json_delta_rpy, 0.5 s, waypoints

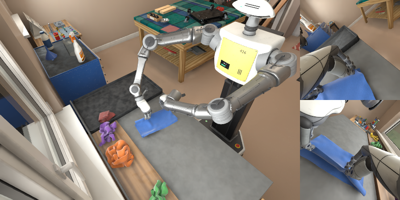R 617 -255 55, 0 3 -100, 7 100 3, 0, tips 17 41 134, 26 54 136, 6 52 135, -11 51 131. L 452 -248 58, 0 -2 -100, 4 100 -2, 0, tips 17 -42 135, 27 -56 136, 6 -56 136, -12 -52 131. Base. Camera 1027 448 1061, -37 -59 -72, -81 59 -7

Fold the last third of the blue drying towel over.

{"right": {"position": {"x": 6.7, "y": 19.9, "z": 20.6}, "thumb": {"thumb_x": 1.9, "thumb_y": 21.5, "thumb_z": -8.0}, "index": {"index_x": -4.9, "index_y": -14.2, "index_z": -5.5}, "middle": {"middle_x": 0.4, "middle_y": -5.2, "middle_z": -3.3}, "ring": {"ring_x": 0.0, "ring_y": -0.3, "ring_z": -0.3}}, "left": {"position": {"x": 4.0, "y": 21.0, "z": 25.9}, "rotation": {"roll": 0.0, "pitch": -0.1, "yaw": -1.7}, "thumb": {"thumb_x": 3.0, "thumb_y": -25.8, "thumb_z": -10.0}, "index": {"index_x": -5.5, "index_y": 15.8, "index_z": -7.0}, "middle": {"middle_x": -0.4, "middle_y": 7.3, "middle_z": -3.6}, "ring": {"ring_x": 0.1, "ring_y": 0.9, "ring_z": -0.4}}}
